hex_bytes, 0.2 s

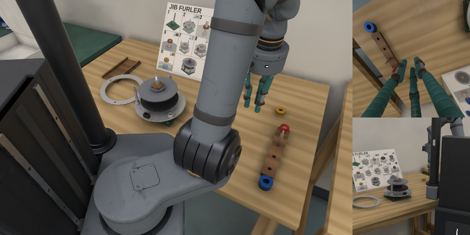R 211 490 541, 0 100 1, -98 0 21, 26. Base. Camera 631, -4 70 71, 100 6 0

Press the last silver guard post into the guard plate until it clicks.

91A60F8397FF809519CC0800800800
